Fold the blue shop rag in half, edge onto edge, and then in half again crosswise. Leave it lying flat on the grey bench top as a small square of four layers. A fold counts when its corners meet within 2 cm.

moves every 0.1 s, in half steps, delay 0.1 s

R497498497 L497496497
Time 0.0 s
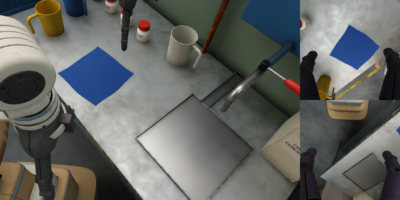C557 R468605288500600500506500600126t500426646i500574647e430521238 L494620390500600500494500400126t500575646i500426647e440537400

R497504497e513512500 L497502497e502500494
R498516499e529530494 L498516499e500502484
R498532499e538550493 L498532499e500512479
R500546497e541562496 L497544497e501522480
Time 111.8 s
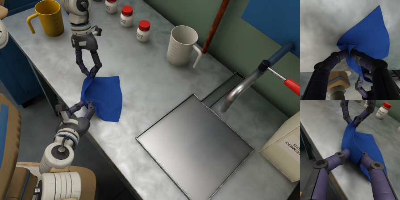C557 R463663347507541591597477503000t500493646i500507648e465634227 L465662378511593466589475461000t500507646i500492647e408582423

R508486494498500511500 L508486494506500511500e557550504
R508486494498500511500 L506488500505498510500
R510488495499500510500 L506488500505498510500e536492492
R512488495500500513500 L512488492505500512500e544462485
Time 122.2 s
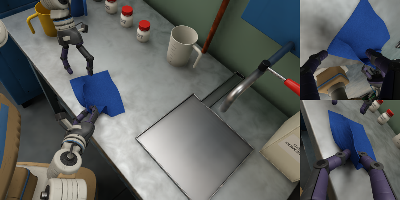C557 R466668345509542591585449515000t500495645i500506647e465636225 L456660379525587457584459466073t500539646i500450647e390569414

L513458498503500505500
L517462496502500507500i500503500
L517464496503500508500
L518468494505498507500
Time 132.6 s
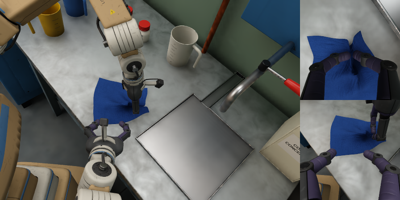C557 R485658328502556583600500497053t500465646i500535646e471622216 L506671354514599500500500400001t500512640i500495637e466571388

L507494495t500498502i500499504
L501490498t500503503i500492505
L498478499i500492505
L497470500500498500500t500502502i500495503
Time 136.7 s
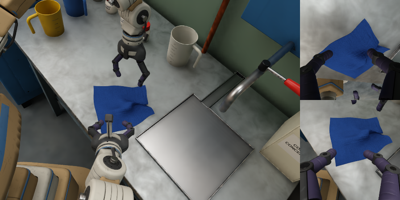C557 R487657328498561579600500502053t500465646i500534646e471622221 L498657370499599483585492448068t500542646i500458647e451571404

L524500457513544488500
L521506460512544489500
L521510463512542489500
L516514469512542489500
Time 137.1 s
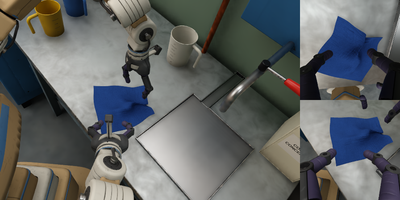C557 R487658328498561579600500502053t500465646i500534646e471622221 L504658362503600493563493422068t500542646i500458647e459566394

L512518474513544488500e526510473
L507520482513542488500e522520487
L502518491512538489500e516516490
L498510496508524494500
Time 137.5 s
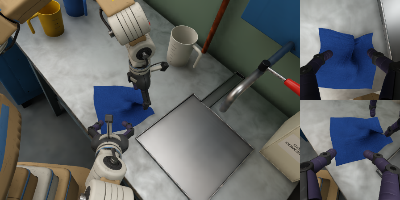C557 R487658328498561579600500502053t500465646i500535646e471622222 L508662357510599501534498406068t500542646i500458647e464567388

hold
hold
L498496499
L498498499
L497512500
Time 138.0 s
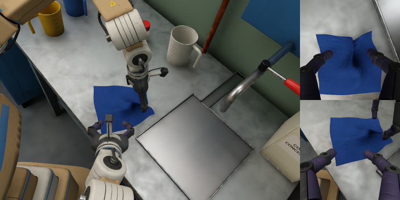C557 R487658328498561579600500502053t500465646i500534646e471622222 L508664356513599504524500403068t500542646i500458647e465568387

L497526503
L497524503
L499516502
L498508499
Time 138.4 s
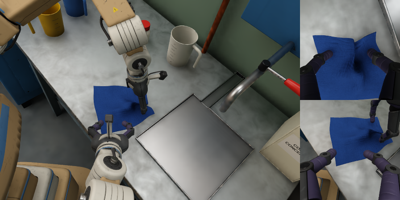C557 R487658328498561579600500502053t500465646i500534646e471622222 L508669357513599504524500403068t500542646i500458647e466570387

L497504497
L497502497
L498502499
L497504500
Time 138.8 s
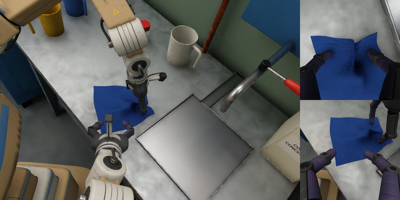C557 R487658328498561579600500502053t500465646i500535646e471622222 L508670357513599504524500403068t500542646i500458647e467571387

Lt500501500i500501500
hold
hold
L498498499
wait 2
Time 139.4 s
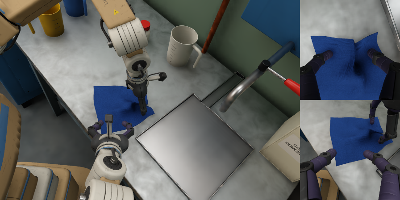C557 R487658328498561579600500502053t500465646i500534646e471622222 L508670357513599504524500403068t500543646i500458647e467571387

hold
L498496499
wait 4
L497498497t500512500i500487500
L497502497t500522500i500478500
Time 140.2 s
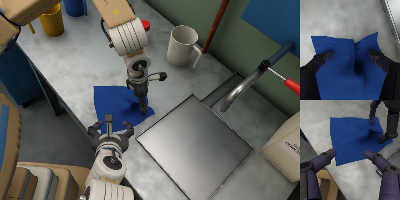C557 R487658328498561579600500502053t500465646i500535646e471622222 L509670357513599504524500403069t500544646i500458647e467571387

L496502499t500520499i500477499
Lt500515498i500481498
L497502500t500509498i500488498
Lt500505499
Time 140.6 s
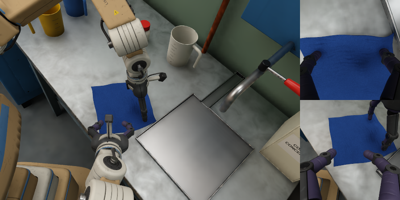C557 R487658328498561579600500502053t500465646i500535646e471622222 L508671357513599504524500403118t500567645i500433646e467571387

Li500497499
Lt500501500i500500499
Lt500495502i500504502
Lt500482503i500522505
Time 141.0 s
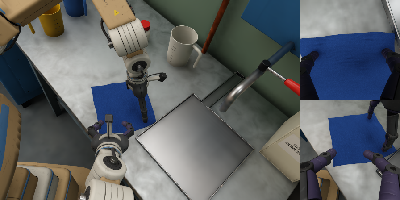C557 R487658328498561579600500502053t500465646i500535646e471622222 L508671357513599503524500403124t500570645i500430645e467571387

Lt500470503i500540504
Lt500460500i500557497
Lt500471498i500545495
Lt500482496i500529491
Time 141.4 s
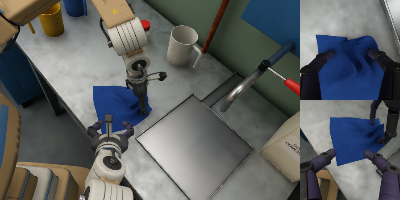C557 R487658328498561579600500502053t500465646i500535646e471622222 L508670357514599504524500403047t500535647i500472648e467571387

L497504500500500500500t500489496i500507495
Lt500497499i500492500
Lt500490500i500499502
Lt500494501i500497502
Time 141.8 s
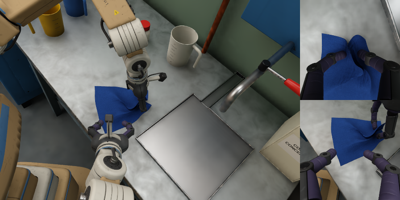C557 R487658328498561579600500502053t500465646i500534646e471622222 L508671357514599503524500403022t500522643i500484643e467571388

Lt500497501i500499501
Lt500500501i500498501
Lt500501502i500498502
Lt500502502i500497502
Li500498501
Lt500501501
hold
Lt500522501i500481501
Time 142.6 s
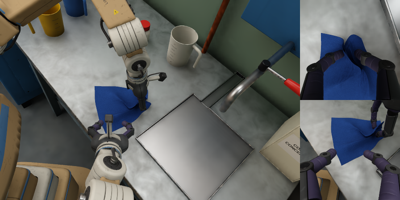C557 R487658328498561579600500502053t500465646i500535646e471622222 L508671357514599503524500403018t500516645i500481645e467571388

hold
hold
hold
hold
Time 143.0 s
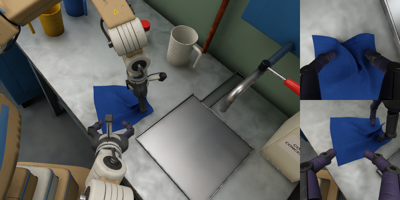C557 R487658328498561579600500502053t500465646i500535646e471622222 L508670357514599503524500403054t500536645i500466646e467571388

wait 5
Lt500519500i500479501
Lt500516501i500474501
Lt500513501i500475501
Lt500509501i500481500
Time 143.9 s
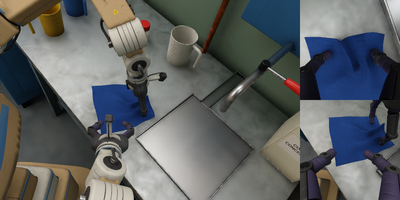C557 R487658328498561579600500502053t500465646i500534646e471622222 L508670357514599504524500403083t500551646i500451647e467571387

Lt500509500
Lt500509500
Lt500509500
Lt500508499
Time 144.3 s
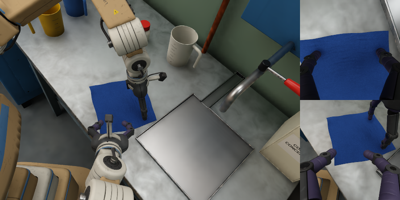C557 R487658328498561579600500502053t500465646i500534646e471622222 L508670357514599503524500403111t500561647i500433647e467571388

Lt500505499
hold
hold
L496502499500506500500
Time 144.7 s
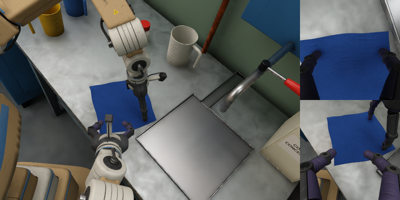C557 R487658328498561579600500502053t500465646i500534646e471622222 L508670357514599503524500403115t500565647i500434647e467571387

L494502498500512500500
L494502498500514500500
L493502496500518500500
L493502496500520500500
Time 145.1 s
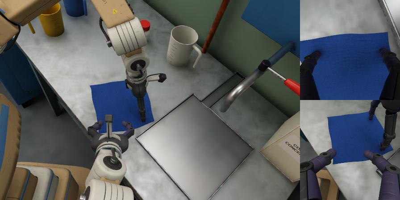C557 R487658328498561579600500502053t500465646i500534646e471622222 L508670357514599502516500401115t500566647i500434647e466571388

L493502496500522500500
L493502496500522500500
L494502498499520502500
L494502498499516502500
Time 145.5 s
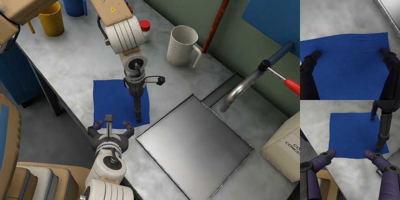C557 R487658328498561579600500502053t500465646i500535646e471622222 L507670356515599500500500400115t500566647i500434647e465570389

L494502498500514500500
L494498498
L496494499
L497486500
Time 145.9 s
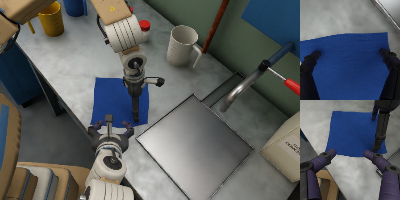C557 R487658328498561579600500502053t500465646i500534646e471622222 L506670356514599499493500400117t500567646i500433647e465570390

L497474500
L495460503500492500500
L492462506500488500500
L495478503
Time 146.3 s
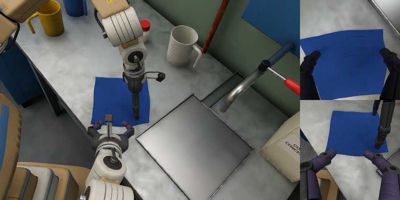C557 R487658328498561579600500502053t500465646i500535646e471622222 L506664357514599499496500400118t500567646i500433647e462567390

hold
hold
L495492506496484505500t500490500i500507500
L492488512492468506500t500487500i500511500
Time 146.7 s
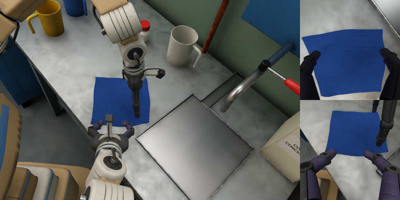C557 R487658328498561579600500502053t500465646i500535646e471622222 L506663357514599499499499400118t500567646i500433647e461566391

L491488516491462508500t500489500i500510500
L490488518491462511500i500510499
L489488519491462511500t500497500i500510500
L489488519492462509500t500496500i500511500
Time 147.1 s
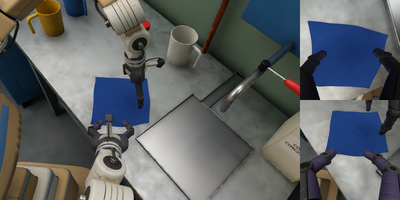C557 R487658328498561579600500502053t500465646i500534646e471622222 L504661361508600495528493404091t500554646i500447647e459567394

L486488519492462509500t500494500i500512500
L485488521492462509500t500492500i500511500
L483490523492464509500t500492500i500511500
L483490523492464509500t500493500i500505500
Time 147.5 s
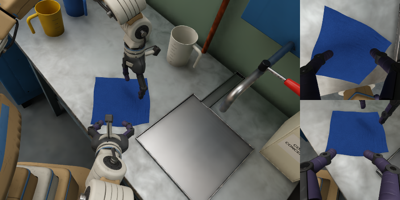C557 R487658328498561579600500502053t500465646i500535646e471622222 L501659366503599490555490417070t500546646i500460647e455568399

R502498501 L483492523492462509500t500493500i500504500
R506500505 L483494523491464508500t500500499i500501500e482520527
R511500509 L482494524489464509500t500493499i500515497e482524527
R512502510500498500500 L480496523491462511500t500495500i500501500
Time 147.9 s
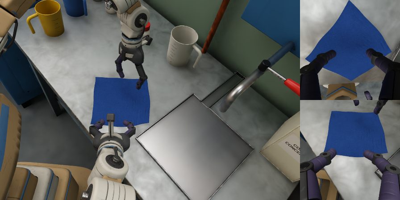C557 R488658329498561579600500502053t500465646i500534646e471622223 L498658372500598483577489437059t500540646i500465647e450571405

R512506510 L482498521492462509500i500498500
R511508512 L480500520492464509500
R510510513 L480502520492464509500
R508512515 L482504518491462511500
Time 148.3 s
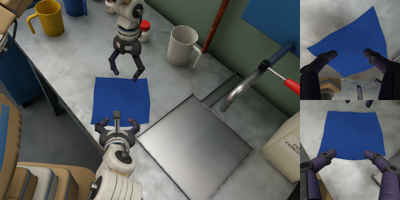C557 R491660332497562579600501503053t500465646i500535646e471620227 L494658376499597476592491462052t500535646i500467646e445575411

R505512512 L486508517491462511500
R501512511501498498500 L490512512492464509500
R499510507 L492514506492464509500
R498508506 L492514503492464509500
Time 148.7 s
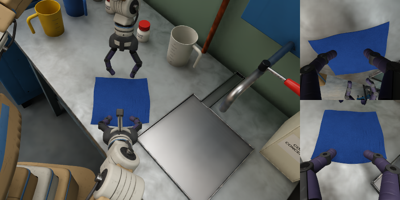C557 R492663336497561579600500504053t500465646i500535646e470620231 L491661380500595469600497491052t500535646i500466646e440580415

R497504503 L494508500496478505500
hold
hold
hold
hold
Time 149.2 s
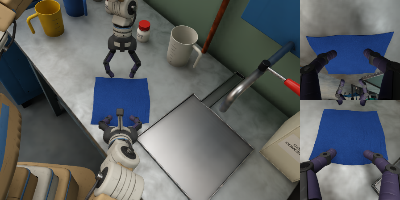C557 R492664336497561579600500504053t500465646i500535646e469621232 L491663380501594466600500504052t500535646i500466646e438583417

hold
hold
R495496496
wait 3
R499510502 L497512500
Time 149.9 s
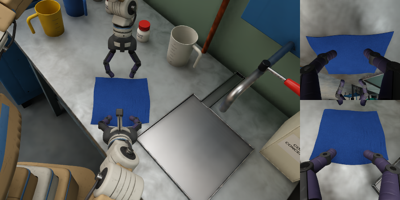C557 R492664336497561579600500504053t500465646i500535646e469621232 L491663380501594466600500504052t500535646i500466646e438583417

R498524506 L498526499
R496524505 L498528499
R496518499 L497522497
R497512497 L497514497
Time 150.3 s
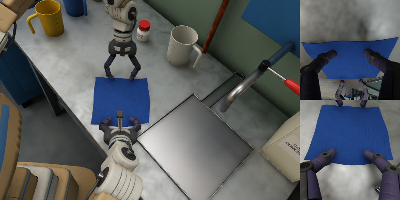C557 R492669337497561579600500504053t500465646i500534646e468623233 L491669380501594466600500504052t500535646i500466646e439585417

R497508497 L497508497
L497504500
hold
Ri500499500
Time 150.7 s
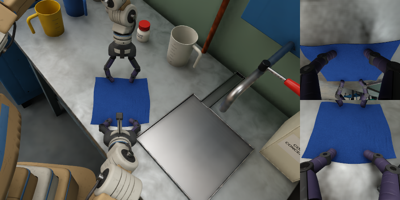C557 R492671337497561579600500504053t500465646i500535646e468624234 L491670380501594466600500504052t500535646i500466646e439586417

R498498499 Li500500501
hold
Lt500499500
R497500497
R497502497
L497502497500500500500
R497504497
hold
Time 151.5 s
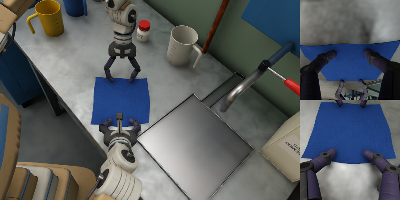C557 R492671337497561579600500504052t500465646i500534646e467624234 L491670380501594466600500504052t500535646i500466646e440586417

Rt500501500i500499501
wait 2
Lt500484500i500516500
Lt500483500i500517500
L497502500t500488500i500513500
Lt500494499i500509499
